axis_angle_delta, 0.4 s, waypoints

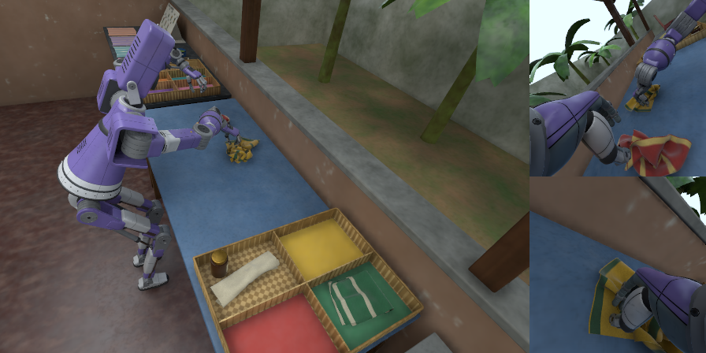R 601 141 15, 4 -1 -100, 91 -41 4, 14, tips 15 33 124, 21 62 125, 4 62 125, -12 62 121. L 486 435 222, 17 -21 -96, -60 75 -27, 50, tips 15 -14 124, 21 -79 125, 4 -80 125, -13 -80 122. Base. Camera 36 -1167 1025, 40 64 -66, 89 -44 11

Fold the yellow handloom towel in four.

right position: -2.2 -0.1 -0.2; rotation: 0.00 0.04 1.00 7.3; gripper: 1.7; thumb: 0.1 -0.3 0.2; index: 0.0 0.1 -0.1; middle: -0.1 -0.1 0.1; ring: 0.0 0.1 0.0
left position: 0.1 0.0 0.0; gripper: 5.0; thumb: 0.0 0.0 0.0; index: 0.0 0.0 0.0; middle: 0.0 -0.1 0.0; ring: 0.0 0.1 0.0
base: 0.0 -0.1 0.0
